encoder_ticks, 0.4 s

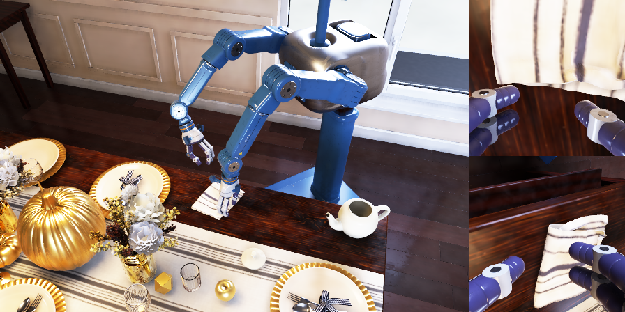R joints 114 -14 66 43 -59 -144, 598 4 97, -17 47 -86, -59 65 47, 38, tips 0 -28 145, 12 27 146, -12 27 146. L joints 119 0 87 -3 -28 35, 595 228 39, 6 3 -100, -85 -53 -6, 48, tips 0 33 145, 12 -32 147, -12 -32 146. Torso joints 704. Camera 1003 1125 1220, -32 -66 -68, -89 46 -2
3345,1885,2801,2534,1380,415,38,0,-28,145,12,27,146,-12,27,146,3402,2043,3035,2015,1731,2446,48,0,33,145,12,-32,147,-12,-32,146,704

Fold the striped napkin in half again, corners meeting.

3342,1886,2798,2535,1377,410,38,0,-28,145,12,27,146,-12,27,146,3455,1963,3059,2092,1700,2449,48,0,33,145,12,-32,147,-12,-32,146,704
